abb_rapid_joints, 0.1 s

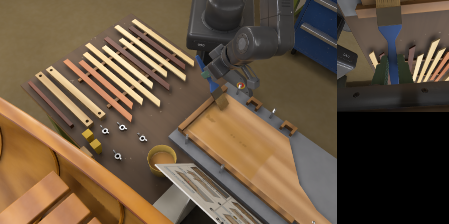R joints -13 32 98 -19 73 -32, 445 -46 131, -27 -39 -88, 81 -59 1, 15. Torso joints 447. Base. Camera 1040 -97 846, -52 -6 -85, -14 99 2
MoveAbsJ [-13.0,31.9,97.7,-19.2,73.2,-31.7], vmax, fine, tool0;
g_MoveTo 14.8;
Set_torso [447.4];
Set_base [0.0,0.0,0.0];

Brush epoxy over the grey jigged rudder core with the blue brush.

MoveAbsJ [-16.3,34.9,92.4,-17.5,76.4,-30.0], vmax, fine, tool0;
g_MoveTo 0.0;
Set_base [-0.1,-0.1,0.0];
